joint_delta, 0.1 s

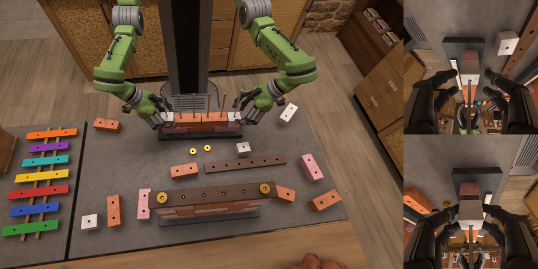R joints 2 6 47 50 79 -127 -130, 560 -80 111, 0 54 -84, -100 0 0, 33, tips 18 -24 146, 18 25 146, -18 25 146, -18 -24 146. L joints 15 7 57 36 83 -135 -138, 563 191 130, 1 -54 -84, 100 0 1, 49, tips 19 32 147, 18 -32 146, -18 -32 146, -18 33 147. Torso joints 728. Base. Camera 995 10 782, -48 5 -88, 5 100 2

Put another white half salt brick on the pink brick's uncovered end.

R500501483504484521480485t501528488i500460479m500461481r500538482 L500500500500500500500499i500499500m500500500r500500500 B500500500
